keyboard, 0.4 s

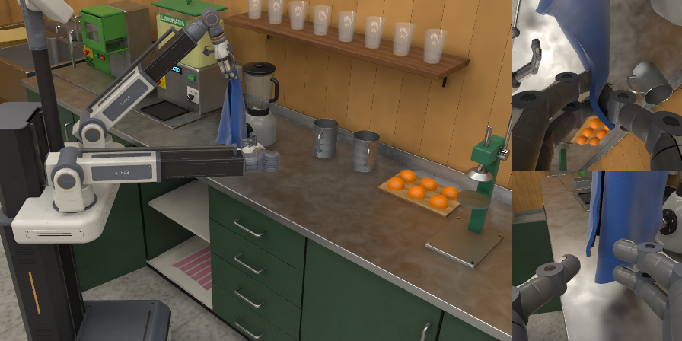R -52 982 1959, -47 17 87, 88 -1 48, 26, tips 0 -22 145, 12 21 147, -12 21 147. L -83 745 2089, 33 94 6, 33 -17 93, 0, tips 0 7 146, 12 -5 148, -12 -2 147. Camera 2073, 0 49 87, 100 -1 0

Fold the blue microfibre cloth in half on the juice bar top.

R> x1
